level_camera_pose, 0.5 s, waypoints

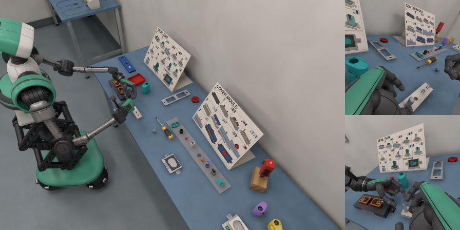R -295 1107 1009, -49 57 65, 79 -2 61, 29, tips 16 16 107, 16 77 107, 6 44 74, -10 40 66, -21 39 60. L -268 1173 1111, 9 61 -79, -99 0 -12, 20, tips 15 -23 124, 15 -72 126, 7 -44 74, -10 -40 66, -21 -39 59. Base. Camera 1237, 1 77 63, 100 -1 0
R426777502451557565579498561029t500500500i500500500m500500500r500500500l500500500 L433793528509561421401500488020t500500500i500500500m500500500r500500500l500500500 B500500500

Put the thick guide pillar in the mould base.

Rt500500501r500500499 L434798522509561421401500488008t500492500i501511499
